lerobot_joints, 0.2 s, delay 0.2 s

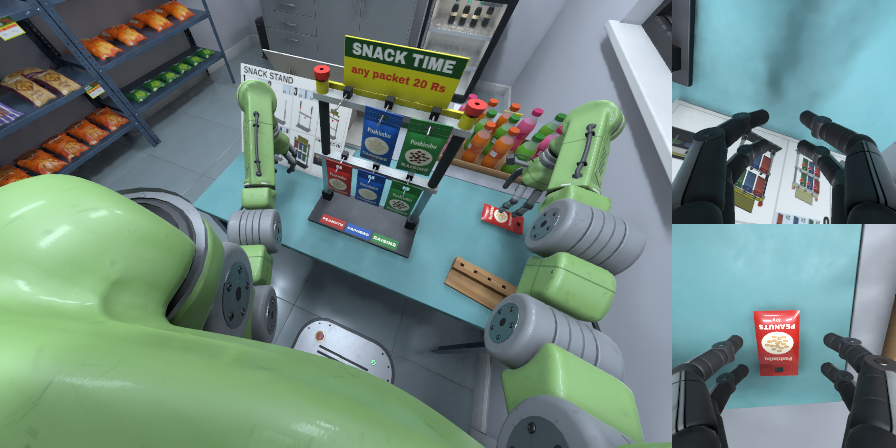R joints 9 56 34 8 42 -121 36, 691 -295 90, 0 0 -100, 100 -6 0, 85, tips 19 -51 147, 18 50 147, -18 50 147, -18 -50 147. L joints 26 2 73 46 58 -144 -37, 533 417 91, 16 6 -99, -37 93 0, 32, tips 18 24 147, 18 -24 147, -18 -24 146, -18 24 146. Torso joints 556. Base. Camera 96 28 637, 47 21 -86, 40 -92 0
{"right_j1.pos": 9.1, "right_j2.pos": 56.0, "right_j3.pos": 34.0, "right_j4.pos": 8.4, "right_j5.pos": 41.6, "right_j6.pos": -121.4, "right_j7.pos": 36.3, "right_grip.pos": 67, "right_thumb_x.pos": 18.6, "right_thumb_y.pos": -50.8, "right_thumb_z.pos": 146.5, "right_index_x.pos": 18.4, "right_index_y.pos": 50.1, "right_index_z.pos": 146.8, "right_middle_x.pos": -18.4, "right_middle_y.pos": 50.4, "right_middle_z.pos": 146.9, "right_ring_x.pos": -18.4, "right_ring_y.pos": -49.9, "right_ring_z.pos": 147.0, "left_j1.pos": 26.5, "left_j2.pos": 1.9, "left_j3.pos": 73.1, "left_j4.pos": 45.8, "left_j5.pos": 58.1, "left_j6.pos": -143.9, "left_j7.pos": -37.2, "left_grip.pos": 25, "left_thumb_x.pos": 18.5, "left_thumb_y.pos": 23.8, "left_thumb_z.pos": 146.6, "left_index_x.pos": 18.4, "left_index_y.pos": -23.9, "left_index_z.pos": 146.7, "left_middle_x.pos": -18.4, "left_middle_y.pos": -23.8, "left_middle_z.pos": 146.5, "left_ring_x.pos": -18.4, "left_ring_y.pos": 23.7, "left_ring_z.pos": 146.5, "t1.pos": 556.0, "forward.pos": 0.0, "left.pos": 0.0, "turn_left.pos": 0.0}

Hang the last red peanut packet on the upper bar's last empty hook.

{"right_j1.pos": 9.0, "right_j2.pos": 50.9, "right_j3.pos": 37.1, "right_j4.pos": 9.7, "right_j5.pos": 40.9, "right_j6.pos": -120.1, "right_j7.pos": 35.6, "right_grip.pos": 76, "right_thumb_x.pos": 18.6, "right_thumb_y.pos": -55.8, "right_thumb_z.pos": 146.5, "right_index_x.pos": 18.4, "right_index_y.pos": 56.1, "right_index_z.pos": 146.8, "right_middle_x.pos": -18.4, "right_middle_y.pos": 56.4, "right_middle_z.pos": 146.9, "right_ring_x.pos": -18.4, "right_ring_y.pos": -55.9, "right_ring_z.pos": 147.0, "left_j1.pos": 26.5, "left_j2.pos": 1.9, "left_j3.pos": 73.1, "left_j4.pos": 45.8, "left_j5.pos": 58.1, "left_j6.pos": -143.9, "left_j7.pos": -37.2, "left_grip.pos": 25, "left_thumb_x.pos": 18.5, "left_thumb_y.pos": 24.3, "left_thumb_z.pos": 146.8, "left_index_x.pos": 18.4, "left_index_y.pos": -24.2, "left_index_z.pos": 146.8, "left_middle_x.pos": -18.4, "left_middle_y.pos": -24.4, "left_middle_z.pos": 146.9, "left_ring_x.pos": -18.4, "left_ring_y.pos": 24.0, "left_ring_z.pos": 146.6, "t1.pos": 556.0, "forward.pos": -0.1, "left.pos": 0.0, "turn_left.pos": 0.0}
